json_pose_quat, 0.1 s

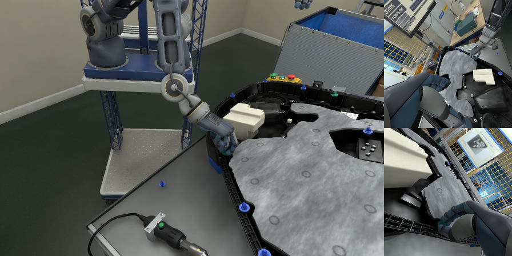R 685 276 1009, 25 25 -93, 41 85 34, 6, tips 13 32 103, 20 49 105, 5 52 105, -9 37 47. L 379 475 1330, 0 0 -100, -100 0 0, 81, tips 13 10 103, 18 -89 104, 3 -89 105, -11 -90 102. Camera 1108 115 1463, -74 11 -66, 7 99 9
{"right": {"position": [0.685, 0.276, 1.009], "rotation": [0.095, 0.228, 0.957, 0.153], "gripper": 0.006, "thumb": [0.013, 0.032, 0.103], "index": [0.020, 0.049, 0.105], "middle": [0.005, 0.052, 0.105], "ring": [-0.009, 0.037, 0.047]}, "left": {"position": [0.379, 0.475, 1.330], "rotation": [0.001, 0.707, -0.707, 0.000], "gripper": 0.081, "thumb": [0.013, 0.010, 0.103], "index": [0.018, -0.089, 0.104], "middle": [0.003, -0.089, 0.105], "ring": [-0.011, -0.090, 0.102]}}

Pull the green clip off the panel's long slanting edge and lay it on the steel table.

{"right": {"position": [0.684, 0.275, 1.012], "gripper": 0.000, "thumb": [0.014, 0.047, 0.097], "index": [0.018, 0.043, 0.102], "middle": [0.005, 0.043, 0.101]}}
